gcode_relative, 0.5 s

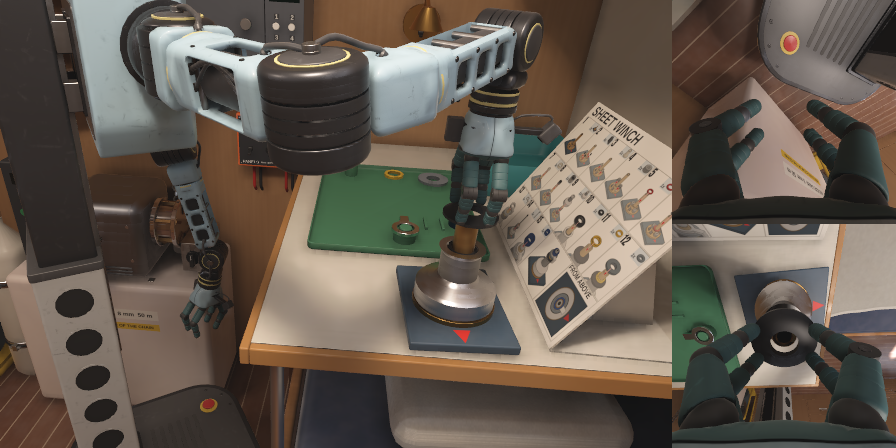R 409 -432 1064, -1 0 -100, -56 -83 0, 49, tips 19 -32 131, 19 33 131, -19 33 131, -19 -32 131. L 159 202 463, -20 2 -98, -90 -40 18, 46, tips 19 31 131, 19 -31 131, -19 -31 131, -19 31 131. Base. Camera -74 -879 1358, 45 76 -47, 87 -48 5

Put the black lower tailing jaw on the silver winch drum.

T1 G91 G1 X-1.6 Y2.0 Z-18.6 A0.0 B0.0 C0.0 S34.7
T2 G91 G1 X0.0 Y0.0 Z0.0 A0.0 B0.0 C0.0 S46.5
